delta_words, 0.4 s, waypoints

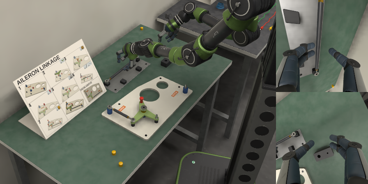R 178 1154 1761, -33 91 24, 82 15 55, 40, tips 0 -29 145, 12 28 147, -12 28 146. L -52 1210 1596, -35 91 24, -74 -42 53, 36, tips 0 27 146, 12 -26 147, -12 -26 146. Base. Camera 1270, 2 66 75, 100 -2 0

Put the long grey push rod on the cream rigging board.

R right 0 open 1t500500500i500500500m500500500 L down 27 tipaway 0 close 18t500490500i500509500m500507500 B500500500
